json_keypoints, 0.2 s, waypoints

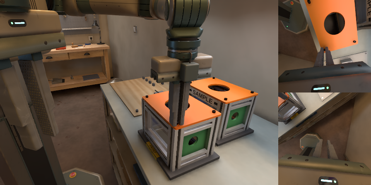R 466 -281 273, 0 0 -100, 0 -100 0, 20. L 646 -53 183, 0 0 -100, 84 55 -1, 8. Base. Camera 671 -416 422, -30 86 -41, 95 32 -3
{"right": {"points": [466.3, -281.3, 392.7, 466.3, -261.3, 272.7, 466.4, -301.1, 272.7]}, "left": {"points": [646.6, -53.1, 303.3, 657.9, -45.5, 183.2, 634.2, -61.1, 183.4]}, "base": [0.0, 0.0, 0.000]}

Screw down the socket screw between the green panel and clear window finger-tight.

{"right": {"points": [466.3, -281.0, 392.8, 466.3, -261.2, 272.8, 466.3, -300.9, 272.8]}, "left": {"points": [647.0, -53.2, 305.2, 665.0, -41.6, 185.2, 629.7, -65.2, 185.2]}, "base": [0.0, -0.1, 0.000]}
